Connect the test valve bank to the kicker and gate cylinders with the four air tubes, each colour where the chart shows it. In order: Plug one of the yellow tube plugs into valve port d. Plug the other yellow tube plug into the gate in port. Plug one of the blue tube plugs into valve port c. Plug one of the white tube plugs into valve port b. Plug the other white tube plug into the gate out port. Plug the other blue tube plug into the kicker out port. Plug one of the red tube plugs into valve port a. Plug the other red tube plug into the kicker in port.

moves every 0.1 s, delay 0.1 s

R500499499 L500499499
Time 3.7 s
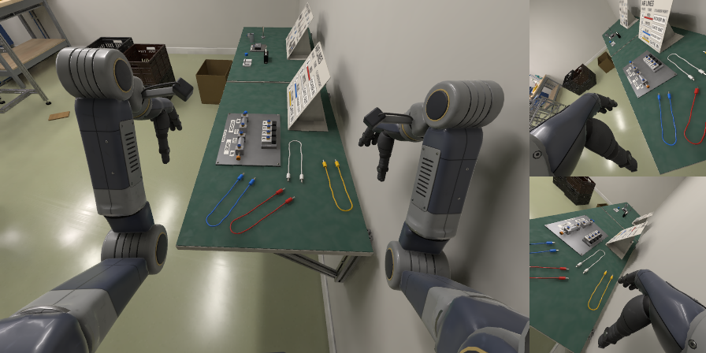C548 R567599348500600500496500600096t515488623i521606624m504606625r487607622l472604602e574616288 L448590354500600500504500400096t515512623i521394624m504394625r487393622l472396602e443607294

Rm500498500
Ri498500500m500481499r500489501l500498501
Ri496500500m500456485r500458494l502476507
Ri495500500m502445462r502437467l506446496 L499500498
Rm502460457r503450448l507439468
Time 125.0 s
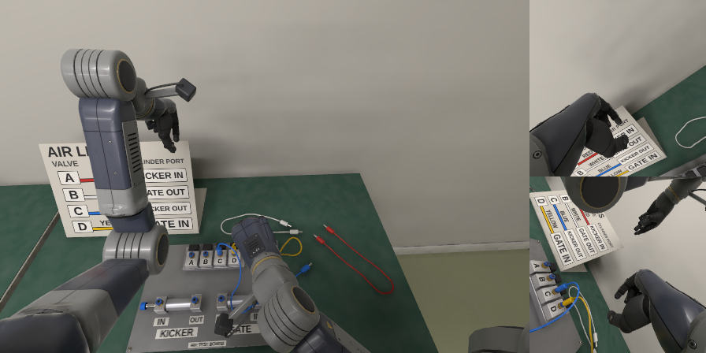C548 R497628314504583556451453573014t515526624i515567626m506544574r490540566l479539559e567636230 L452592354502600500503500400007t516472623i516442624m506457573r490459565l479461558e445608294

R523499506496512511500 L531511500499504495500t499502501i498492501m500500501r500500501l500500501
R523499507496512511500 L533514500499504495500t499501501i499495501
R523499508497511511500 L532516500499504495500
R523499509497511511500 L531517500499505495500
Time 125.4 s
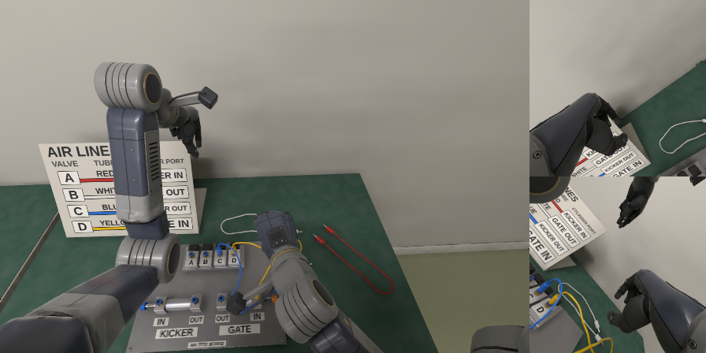C548 R507628317498586550473451583014t515526624i515567626m506544574r490540566l479539559e569635227 L465598355509600497497497400012t515473624i515435625m506456574r490460566l479461559e450612291

R525499510496511511500 L530517499499505494500
R525499510496511511500 L529518499499504494500
R524499511496512510500 L528519499499504495500
R525499512496512510500 L527520499499505494500
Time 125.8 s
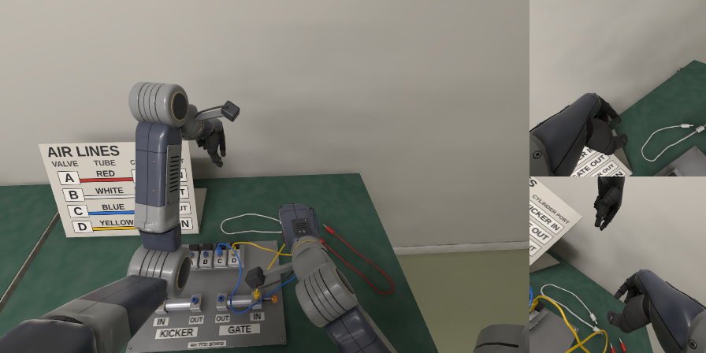C548 R517628322492588546496454588014t515526624i515567626m506544574r490540566l479539559e568635224 L479606355517598494490496401012t515473625i515435626m506456574r490459566l479461559e455616287

R526499512497511511500 L526521499499505493500
R526499512497511511500 L525522499499505493500
R526500512496511511500 L525524498499506493500
R527500512496511511500 L525526497499506493500
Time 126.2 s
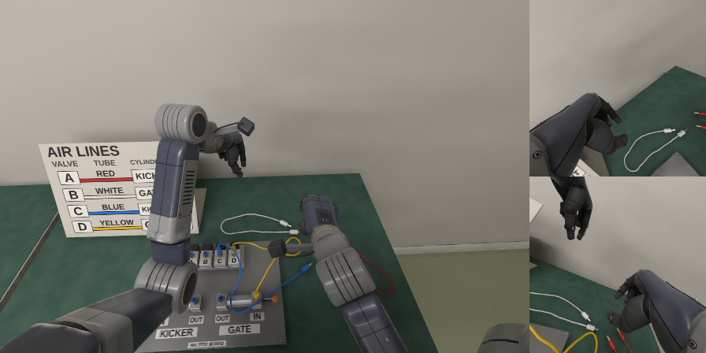C548 R528628327484589543518460590014t515526624i515567626m506544574r490540566l479539559e565636223 L490616354526596490481495402012t515473625i515435626m506456574r490459566l479461559e457621281

R528500512496512510500 L525527497499506492500
R529500511497512510500 L524527498499506492500
R529501511497511511500 L522527498499505493500
R530503512496511511500 L521528498499505493500
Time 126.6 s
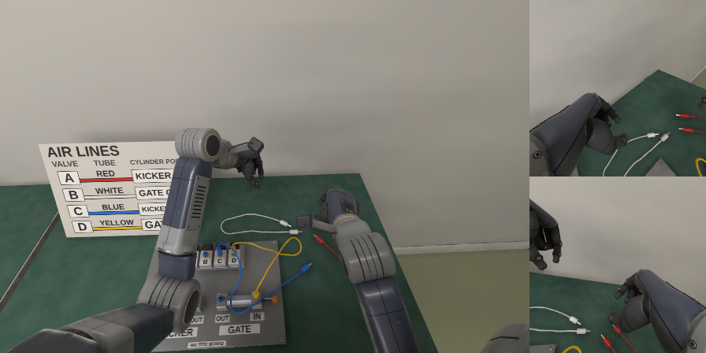C548 R541628333477588542539470587014t515526624i515567626m506544574r490540566l479539559e560637226 L501628354535592486472496404012t515473625i515435626m506456574r490459566l479461559e458625275

R531505512496511511500 L519530498499506493500
R532507512497511511500 L517530498499506493500
R533510511497511510500 L516530497499505493500
R534512511496512510500 L515530496499505493500
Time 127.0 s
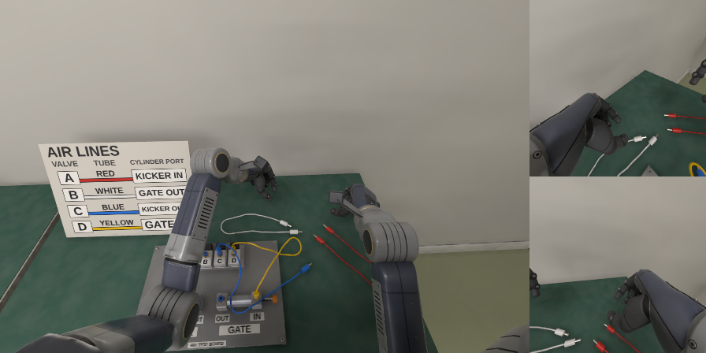C548 R555632338469586541557482580014t515526624i515567626m506544574r490540566l479539559e555637230 L510641353543588480463497407012t515473625i515435626m506456574r490459566l479461559e458628270

R534512512496512511500 L513531496499504494500
R531511511497510510500 L510532497499503495500
R526510509497508508500 L509533496500503496500
R520507506498507506500 L508530496500503496500
